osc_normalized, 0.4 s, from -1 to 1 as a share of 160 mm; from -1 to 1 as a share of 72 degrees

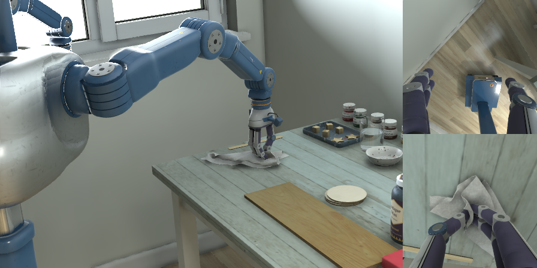R 641 -432 28, 0 0 -100, -86 51 0, 0, tips 0 -7 147, 12 6 148, -12 5 148. L 659 225 187, 0 0 -100, 0 -100 0, 126, tips 0 75 145, 12 -74 147, -12 -74 147. Camera -1117 -874 759, 88 32 -34, 31 -95 -8

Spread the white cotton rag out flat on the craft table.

[0.118, -0.063, 0.282, 0.001, 0.001, -0.004, 0.60, 0.000, -0.146, 0.018, 0.000, 0.130, 0.011, 0.000, 0.129, 0.007, 0.000, 0.000, 0.000, 0.000, 0.000, 0.000, -1.00, 0.000, 0.000, 0.000, 0.000, 0.000, 0.000, 0.000, 0.000, 0.000]
